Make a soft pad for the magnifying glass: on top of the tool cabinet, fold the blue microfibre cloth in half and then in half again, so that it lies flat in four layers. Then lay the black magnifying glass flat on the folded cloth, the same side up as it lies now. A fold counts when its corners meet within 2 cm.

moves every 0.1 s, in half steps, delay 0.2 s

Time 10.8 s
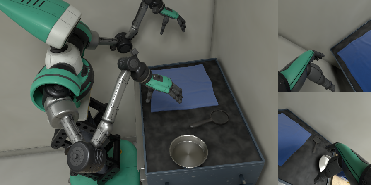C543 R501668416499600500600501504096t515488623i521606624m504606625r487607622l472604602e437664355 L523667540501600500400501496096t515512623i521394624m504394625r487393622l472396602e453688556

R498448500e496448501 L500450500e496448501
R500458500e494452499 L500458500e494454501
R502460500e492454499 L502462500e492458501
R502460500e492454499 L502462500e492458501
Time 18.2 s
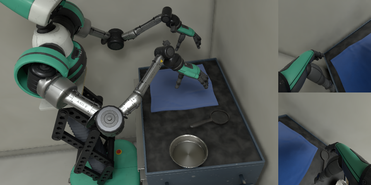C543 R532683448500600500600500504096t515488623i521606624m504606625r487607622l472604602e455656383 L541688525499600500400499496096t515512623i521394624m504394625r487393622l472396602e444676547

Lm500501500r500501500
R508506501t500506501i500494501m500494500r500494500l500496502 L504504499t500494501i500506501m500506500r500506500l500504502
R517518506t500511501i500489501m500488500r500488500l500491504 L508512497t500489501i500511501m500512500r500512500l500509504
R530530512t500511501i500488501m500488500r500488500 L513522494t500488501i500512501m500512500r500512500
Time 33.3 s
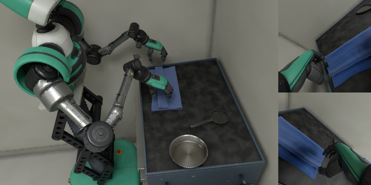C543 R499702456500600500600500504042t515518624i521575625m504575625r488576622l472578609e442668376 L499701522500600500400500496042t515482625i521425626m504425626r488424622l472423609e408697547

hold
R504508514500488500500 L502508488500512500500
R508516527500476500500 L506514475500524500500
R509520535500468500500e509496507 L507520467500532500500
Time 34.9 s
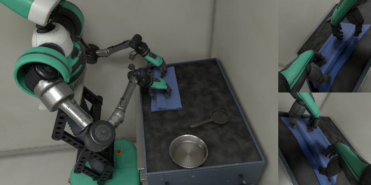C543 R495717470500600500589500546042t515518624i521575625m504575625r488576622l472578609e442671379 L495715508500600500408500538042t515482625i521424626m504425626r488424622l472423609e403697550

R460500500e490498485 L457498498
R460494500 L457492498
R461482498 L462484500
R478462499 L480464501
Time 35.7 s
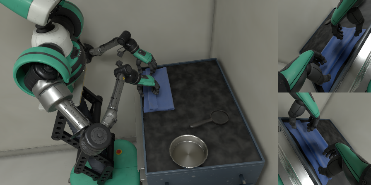C543 R483708469500600500589500546042t515518624i521575625m504575625r488576622l472578609e440670375 L483706508500600500407500538042t515482625i521425626m504425626r488424622l472423609e394697553

hold
hold
hold
hold
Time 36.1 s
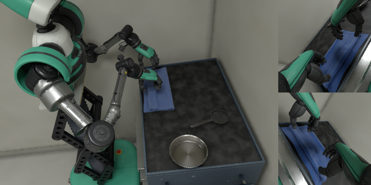C543 R486702469500600500589500546042t515518624i521575625m504575625r488576622l472578609e443668376 L486700508500600500407500538042t515482625i521425626m504425626r488424622l472423609e401697552

hold
L502500500
L502500500
R500500500
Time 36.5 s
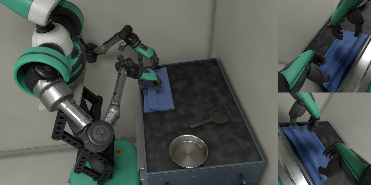C543 R486702469500600500589500546042t515518624i521575625m504575625r488576622l472578609e443668376 L486700508500600500407500538042t515482625i521425626m504425626r488424622l472423609e401697552

L500500500
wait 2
R509508493500510502500 L509508507500492502500
R518516485501520504500 L516516514501480504500
R527520480499528506500 L523520519501472508500
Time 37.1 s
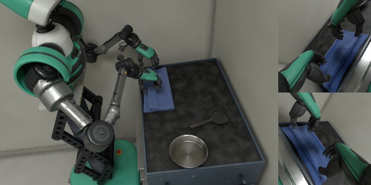C543 R486702469500600500589500546042t515518624i521575625m504575625r488576622l472578609e443668376 L486701508500600500408500538042t515482625i521425626m504425626r488424622l472423609e402697552

R531522479497532507500 L527522520501468510500
R533524477497534507500 L530524522503466508500
R533526477499534506500 L528526524503466508500
R527526480499530506500e506504511 L525526521503470508500
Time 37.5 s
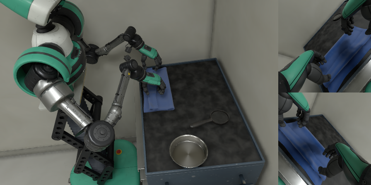C543 R491706466496600499596504529042t515518624i521575625m504575625r488576622l472578609e443670378 L491705512494600500402494521042t515482625i521425626m504425626r488424622l472423609e404697549

R522528483499524506500 L521526517501474506500
R515530490498514502500 L512530510501484504500
R505532495498506500500 L505532505
R500530500 L500530500
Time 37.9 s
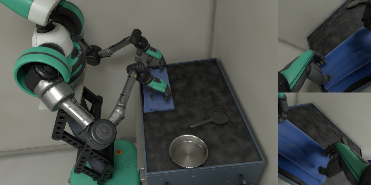C543 R497712461490600500599510507042t515518624i521575625m504575625r488576622l472578609e444671381 L496710516489599499401488498042t515482625i521425626m504425626r488424622l472423609e407698545

R498526500 L498526500
R498514500 L498514500
hold
Li500499500
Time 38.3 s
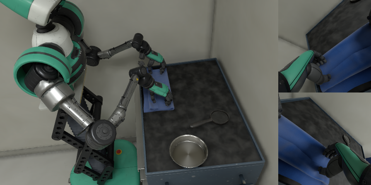C543 R498718461490600499599510504042t515518624i521575625m504575625r488576622l472578609e442673382 L497717516488599499401488496042t515482625i521425625m504425625r488424622l472423609e405698545

Rm500501500 Lt500500499
Rt500497500i500503500m500504500r500503500l500503500 Lt500502499i500497500m500497500r500498500l500498500
R500504500500500500500t500490500i500510500m500511500r500509500l500509500 L498506500502500498500t500508499i500490500m500491500r500492500l501494500
R500506500500500498500t500483500i500518500m500519500r500514500l500513499 L498506500501500494500t500514500i501483500m499483500r500487500l500487499
R500506500501500496500t501476499i501525499m501525499r500517500l500514497 L498506500501500492500t500520500i501476499m499476499r500484500l500485497
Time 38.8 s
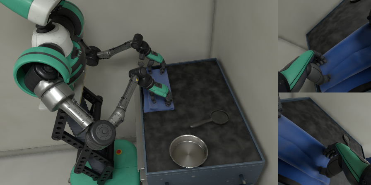C543 R497718461491600499599509504042t515518624i521575625m504575625r487576622l472578609e442673382 L496717516489599499401489496042t515482624i521425625m504425625r488424622l472422609e405698545

R500506500501500494500t501473497i501527497m501529498r500514500l500513495 L500506500499500494500t501524499i501475498m500473498r500485500l499485496
Rt501476494i501524494m501527497r500513500l500511495 L502506500499500496500t501524496i501474494m500473497r500484500l500488495
R502504500500500498500t500494499i500513496m500518497r500509500 Lt500510498i501482494m500480497
Rt499505502i500503499m500509498r500506500 Lt500499501i500492497r500493499
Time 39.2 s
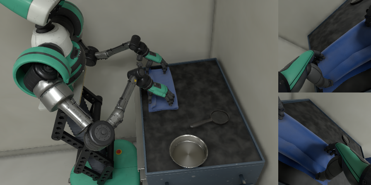C543 R497718461495600500600505504094t515492624i521601624m504601624r487596622l472596607e441674381 L496717516495600500400495495088t515504624i521401625m504401624r488406622l472405607e402698546

Rt499508503i499493504m500502500r500503500 L500502500500502500500t500494502i500503501m500497499r500497499
R500500498500500500500i500490505m500497502 Li499510505m500502501
Ri500491504m500494502 L498502500500500500500i499511505m500505502r500501500
R500502500500500500500i500492503m499493502r500499500 Li500509504m500507503
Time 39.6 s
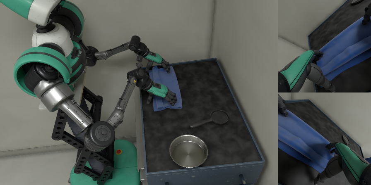C543 R497719461496600500600504504096t515488623i521612621m505617622r488606622l472603603e441674381 L496717516496600500400496496096t515512623i522386620m504383622r488393621l472398603e401699546

Rm499492502r500498500 L500502498500500500500i500508503m500508502r500502501
R498502500500500500500i500496501m499492501 Li500507502m500508502r500502501
Rm499493501 Lm500508502
Rm500494501 Lm500507501
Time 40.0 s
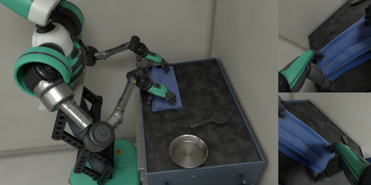C543 R498718461497600500600503504096t515490624i521604625m504611624r488605622l472603603e441674381 L496717516497600500400497496096t515510624i521396625m504389624r488394621l472398603e400699546

Rm500495501 Lm500506501
Rm500495501 L498504500m500505501
Li500501500
Ri499500500m500496501 L498504500500500502500i500499500
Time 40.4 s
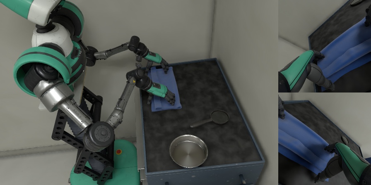C543 R498718461497600500600503504096t515490624i521601625m504604625r488604622l472603603e441674381 L497717516498600500400498496096t515510624i521399626m504396625r488395622l472398603e400699546

hold
Ri500501500
Li500499499
R500500500t500505501i500496501m500496501r500497500l500498501 L500502500t500495500i500501500m500504500r500502500
R500488500t500511501i500491500m500491500r500492500l500494503 L500490500t500489501i500506500m500508500r500508500l500504502
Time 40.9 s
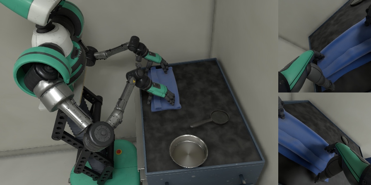C543 R497718461497600500600503504096t515490624i521602625m504603625r488604622l472603603e441674381 L496717516498600500400498496096t515510624i521398626m504397625r488395622l472398603e400699546

R498474500t500514501i500489500m500488500r500488500l500492504 L500476498t500486501i500508500m500512500r500511500l500506503
R498468502501494508500t500511500i500491499m500489500r500488500 L499468496497506508500t499487500i500507499m500512500r500511500
R497472507501488518500t500510500i500490500m500488500r500488500l500492503 L499468492496510517500t499490500i500508499m500512500r500511500l500505503
R495478509502486524500t500501500i500499500m500499500r500493500l500492502 L498476488496514525500t500496500i500509500m500505500r500510500l500507503
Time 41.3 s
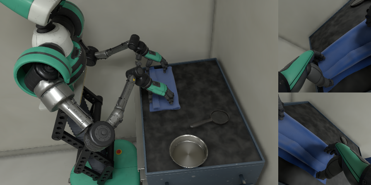C543 R497715461496600500600504505075t515502625i521591626m504593625r488594622l472596607e441673380 L496714516496600500400496496075t516497625i521407626m504407625r488405622l472402606e401698546

R496482511502484528500t500507500i500496500m500498500r500494500l500491501 L498482484496518529500t500497500i500504500m500505500r500504500l500508503
R496484511502482530500t500502500m500497500r500498500l500496500 L498486484496518529500t500501500i500499500m500501500r500503500
R495486509504482528500e522484511 L498488484494518527500t500496500i500500499m500501500l500505500
R493498507503486520500t500501500m500499500 L496496488495514521500t500499500i500501500m500501500l500501500
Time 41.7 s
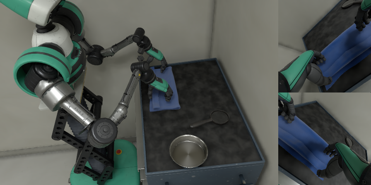C543 R496711463479598500596521516061t515510625i521585626m504587626r488584622l472585609e445671382 L495709513479598499403479508060t515490625i521415626m504416625r488415622l472411609e411697545

R495508505502492512500t500508499i500496500m500498499 L495508495498508512500t500498500i500501500l500501500
R496516503501496506500t500499500i500499500m500499500 L495516497t500493499i500504500m500503499
R498518500t500498500 L496518499t500499500i500501500m500501500
R498512498 L498512500t500502500i500501500
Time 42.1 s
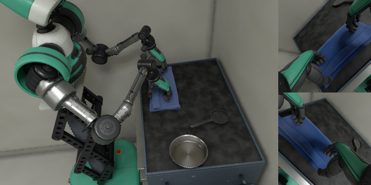C543 R494711464466594499591533524053t515514624i521582626m504583625r488584622l472585609e448669384 L494710511466594499407467517057t515488625i521415625m504417625r488416622l472413609e418695543

hold
R500502500 L500500500500500500500t500503500
L500500500
hold
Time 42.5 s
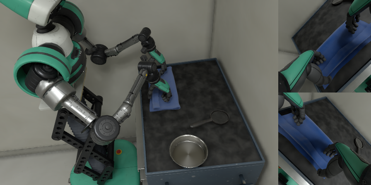C543 R494713464466594499591534525057t515511625i521582626m504583626r488584622l472585609e447670384 L494712511466594499407467517056t515488624i521417625m504417625r488416622l473414610e417695543

hold
R498498500
hold
hold
hold
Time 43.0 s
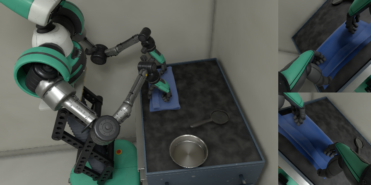C543 R494713464466594499591533525057t515511625i521582626m504583626r488584622l472585609e447670384 L494712511466594499407467517057t515489624i521417625m504417625r488416622l473414610e417695543

R490504499 L490504499
R482508499 L482510499
R480508499 L480508499
R484504500 L484504500
R486502500 L486500500
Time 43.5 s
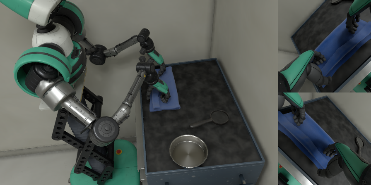C543 R491714464466594499591533525057t515511625i521582626m504583626r488584622l472585609e446671383 L491713511466594499407467517057t515489624i521417625m504417625r488416622l473414610e415696543

R488500500 L488500500
R490496499 L490496499
R490490499 L490490499
R490486499 L490486499
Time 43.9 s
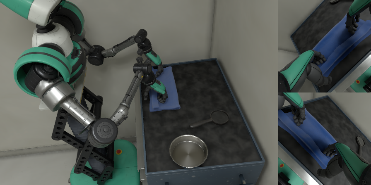C543 R488714464466594499591533525057t515511625i521582626m504583626r488584622l472585609e445671382 L488713511466594499407467517057t515489624i521417625m504417625r488416622l473414610e412697544

R490484499 L490484499
R490484499 L490484499
R490484499 L490484499
R486484500 L488484500
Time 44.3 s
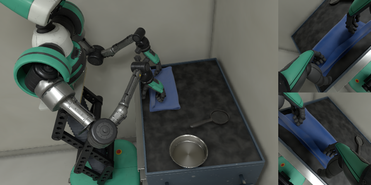C543 R486711464466594499591533525057t515511625i521582626m504583626r488584622l472585609e445671381 L486710511466594499407467517057t515489624i521417625m504417625r488416622l473414610e412697544

R484484500 L484484498
R482486501 L482486499
R480488499 L478488499
R476490500 L476490500
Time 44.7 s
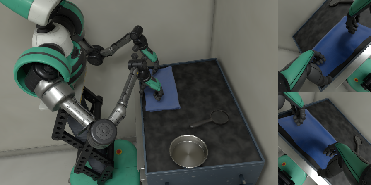C543 R483708464466594499591533525057t515511625i521582626m504583626r488584622l472585609e444670381 L483707511466594499407467517057t515489624i521417625m504417625r488416622l473414610e411697544

R472494500 L473492498
R469496498 L469496498
R467496499 L467496499
R471488498 L471488498
